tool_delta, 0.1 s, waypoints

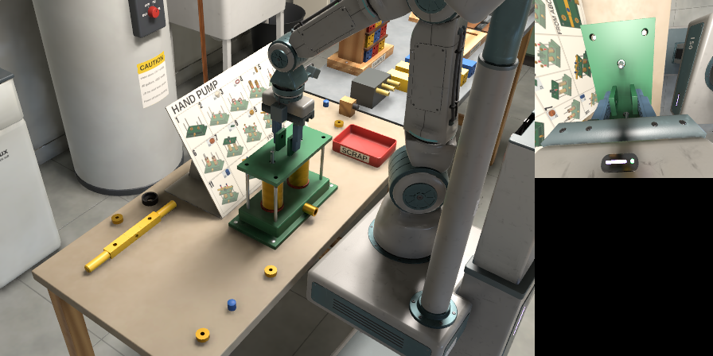R 45 767 1123, 0 100 0, 81 0 -59, 41. Base. Camera 965, 0 61 79, 100 0 0

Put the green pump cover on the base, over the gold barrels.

R500501500500500500490 B500500501
